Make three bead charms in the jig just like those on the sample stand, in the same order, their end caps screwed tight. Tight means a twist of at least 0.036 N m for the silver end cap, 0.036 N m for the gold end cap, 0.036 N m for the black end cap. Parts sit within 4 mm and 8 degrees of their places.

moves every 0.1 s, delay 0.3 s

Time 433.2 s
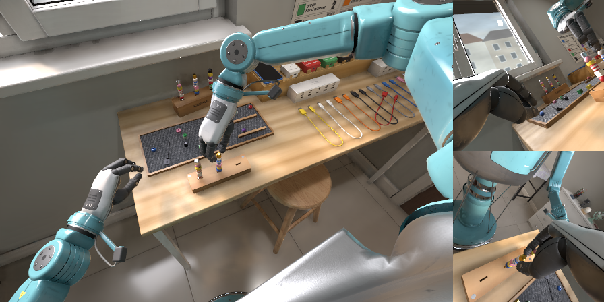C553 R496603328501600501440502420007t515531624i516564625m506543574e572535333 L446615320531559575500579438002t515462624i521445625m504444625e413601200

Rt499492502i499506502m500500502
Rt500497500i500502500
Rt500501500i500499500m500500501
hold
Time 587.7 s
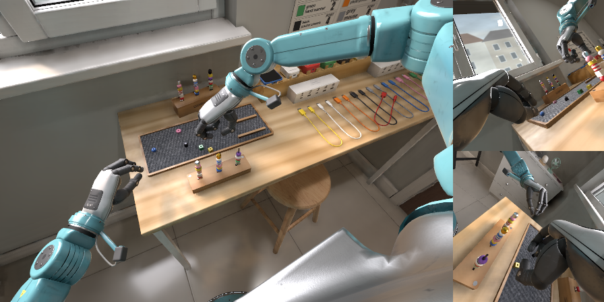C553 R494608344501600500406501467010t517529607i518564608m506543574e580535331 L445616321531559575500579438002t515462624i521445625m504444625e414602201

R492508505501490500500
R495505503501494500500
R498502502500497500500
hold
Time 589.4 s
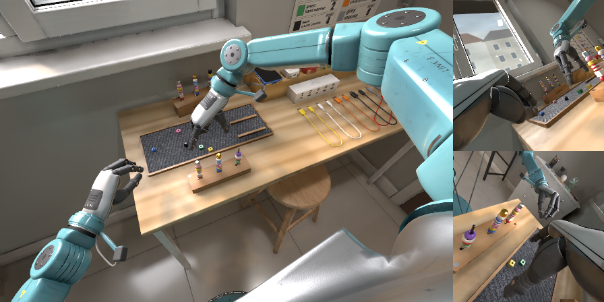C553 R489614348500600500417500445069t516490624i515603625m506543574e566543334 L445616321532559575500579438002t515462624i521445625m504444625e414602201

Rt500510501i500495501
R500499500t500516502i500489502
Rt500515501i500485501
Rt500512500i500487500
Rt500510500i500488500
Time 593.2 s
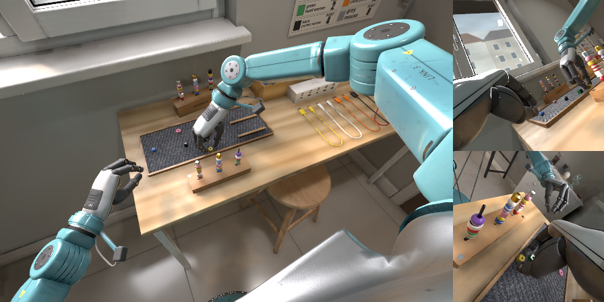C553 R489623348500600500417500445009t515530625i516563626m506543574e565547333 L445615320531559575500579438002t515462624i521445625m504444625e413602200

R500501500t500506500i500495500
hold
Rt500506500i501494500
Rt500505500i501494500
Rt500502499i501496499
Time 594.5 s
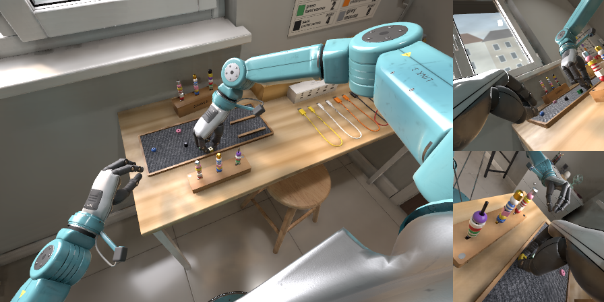C553 R489624348500600500417500445000t515536625i516558626m506544571e565548333 L446615320532559575500579438002t515462624i521445625m504444625e414602201

R501489501
R501481500500501500500
R501477498500503500500m500501498
R505473496500508500500e517480499
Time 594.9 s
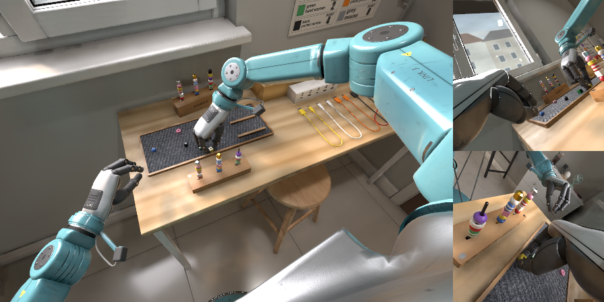C553 R489624348500600500417500445000t515536625i516558626m506544568e565547333 L446615320532559575500579438002t515462624i521445625m504444625e414602200

R508471493500512500500
R510474491500515500500
R510479491500516500500
R511483492499517500500
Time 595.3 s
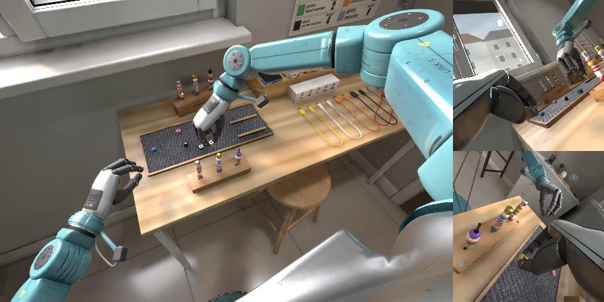C553 R490615347500600501414501449001t515536625i516558626m506545565e569542333 L445615320532559575500579438002t515462624i521445625m504444625e414602200

R512486492499517500500
R510488493499516500500e519484492
R508489494500516500500
R507490495500516499500
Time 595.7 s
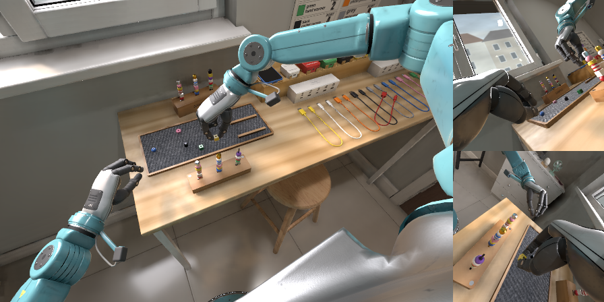C553 R495605344501600501405501470001t515536625i516558626m507545565e580534331 L445616320532559575500579438002t515462624i521445625m504444625e414602200

R507491494500516500500
R507492495500517500500
R506493495500517500500e513501493
R508495493500517500500
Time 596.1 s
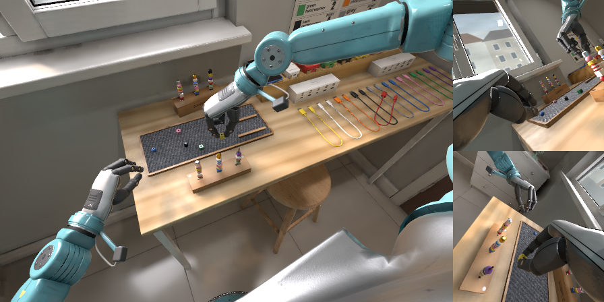C553 R499600341501600500400501493001t515536625i516558626m507545565e587528327 L446615320532559575500579438002t515462624i521445625m504444625e414602200

R511497490500516500500
R513499488500514500500
R514501488500512500500
R512502490500508500500
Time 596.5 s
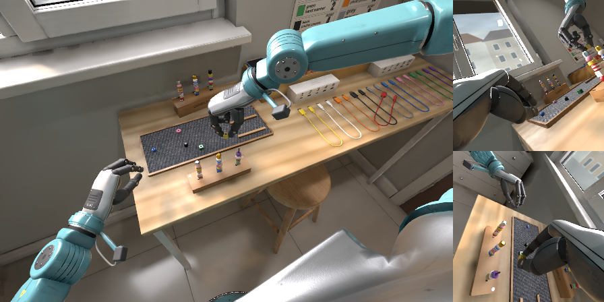C553 R502598339501600500401501517001t515536625i516558626m507545565e593528324 L445616321532559575500579438002t515462624i521445625m504444625e414602201

R509502493500505500500
R505503497
R502505499
R501506500
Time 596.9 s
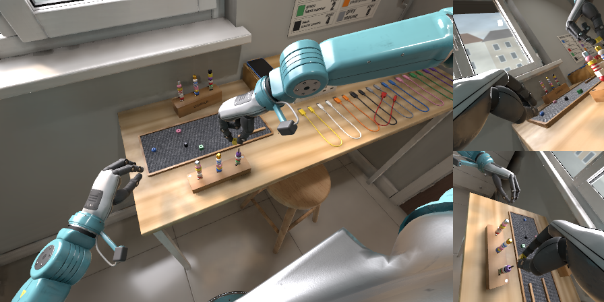C553 R507598334501600501406500534001t515536625i516558626m507545565e599530320 L445616321532559575500579438002t515462624i521445625m504444625e414602201

R500506500
hold
R500501500
hold
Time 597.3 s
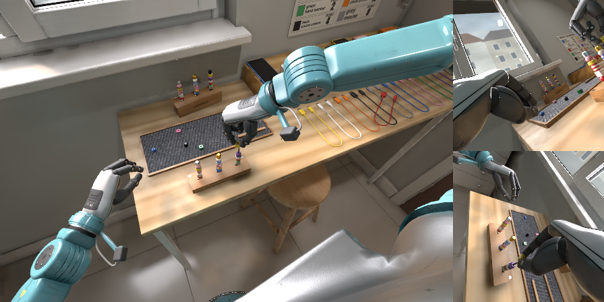C553 R508600333501600501407500536001t515536625i516558626m507545565e600531320 L445616321532559575500579438002t515462624i521445625m504444625e414602201

hold
R501501501
R503502502
R503502501
R502502501
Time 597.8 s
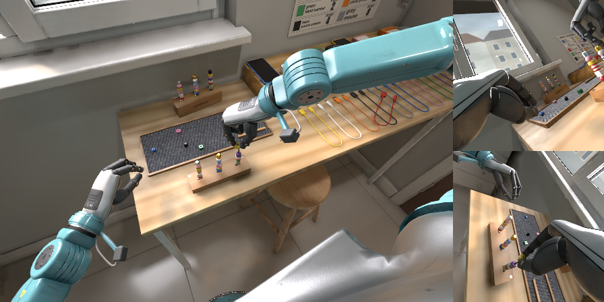C553 R508601333501600500406500535001t515536625i516558626m507545565e600531320 L445616321531559575500579438002t515462624i521445625m504444625e414602201

R500502500
R500502500t502507498
hold
hold
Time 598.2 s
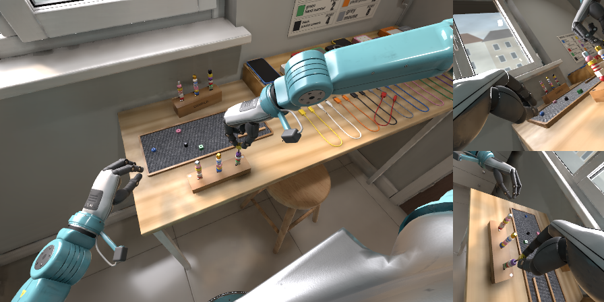C553 R509601334501600501406500535001t515536625i516558626m507545565e601531319 L445616321531559575500579438002t515462624i521445625m504444625e414602201

hold
hold
R500501500
R499502500
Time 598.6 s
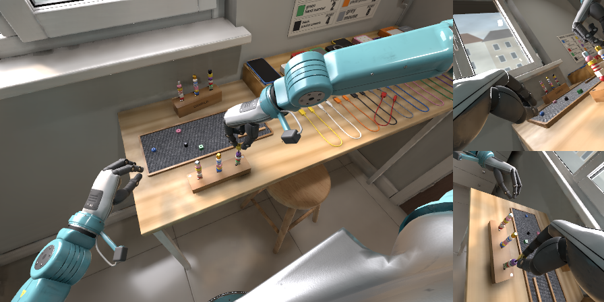C553 R509602334501600500406500535001t516535625i516558626m507545565e601532319 L445616321531559575500579438002t515462624i521445625m504444625e414602201

R499503501
R500504501
R501504501
R500504500
R500504500
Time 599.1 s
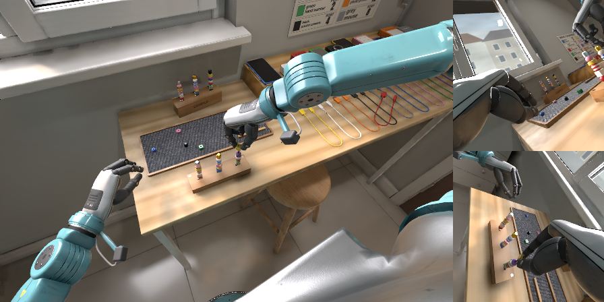C553 R509602334501600500406500535001t516535625i516558626m507545565e600532320 L445616321531559575500579438002t515462624i521445625m504444625e414602201

R500503500
hold
hold
hold
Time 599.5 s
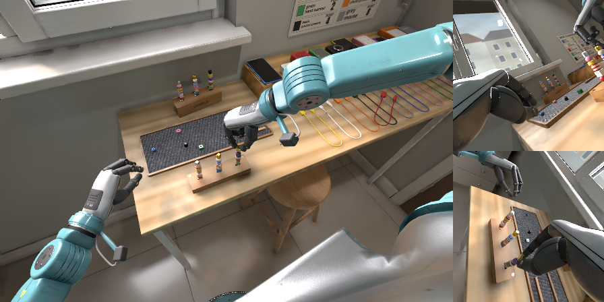C553 R509604334501600500406500535001t516535625i516558626m507545565e600532320 L445616321531559575500579438002t515462624i521445625m504444625e414602201

Rt500504499i500496499
Rt499500500i500499500
Rt500499500i500501500
Rt500498500i500501500
Rt501498500i500502500
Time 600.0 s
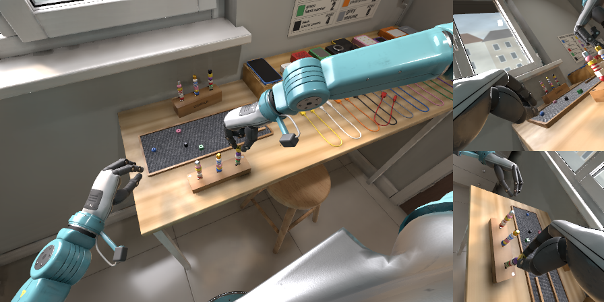C553 R509605334501600500406500535001t516535625i516558626m507545565e600533320 L445616321531559575500579438002t515462624i521445625m504444625e414602201

Rt501497500i500503500
Rt500495499i500506499m500499503
Rt499497499i499504499m500499505
Rm500501504
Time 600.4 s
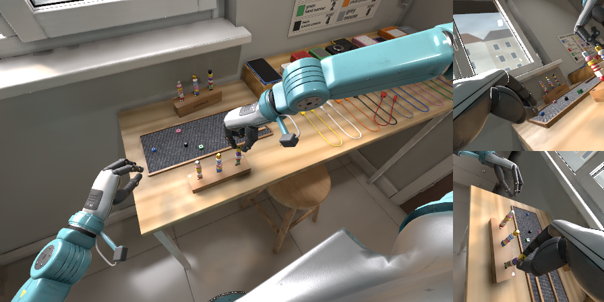C553 R509605334501600500406500535004t516533625i516560626m507545565e600533320 L445616321531559575500579438002t515462624i521445625m504444625e414602201

Rm500501504
Rt499500500m500500502
Rm500500502
Rm500500502
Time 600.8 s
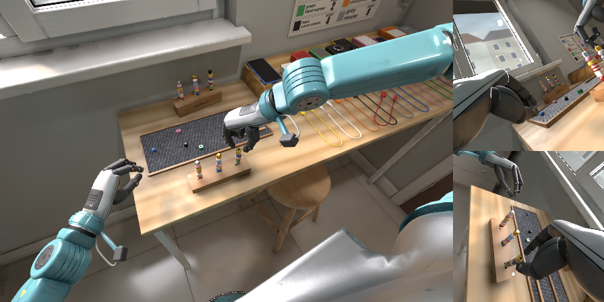C553 R509605334501600500406500535010t516529624i515564625m507544569e600533320 L445616321532559575500579438002t515462624i521445625m504444625e414602201

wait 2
R499494500t500501500i500497500m500499502
R496489502t500505499i501494499m500499499
R487490507500498500500t500501500i500498500m499499501
R477495511500495500500i500502500e476489515
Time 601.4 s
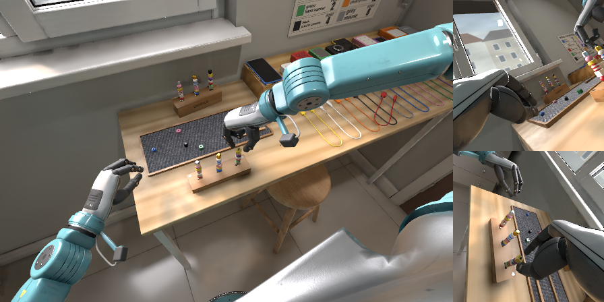C553 R509604334501600500406501535010t515529624i515565625m507544573e600533320 L445616321531559575500579438002t515462624i521445625m504444625e414602201

R470500513499493500500 Le498500501
R467501513500491500500
R466503515500490500500e463494517
R465503516500490500500
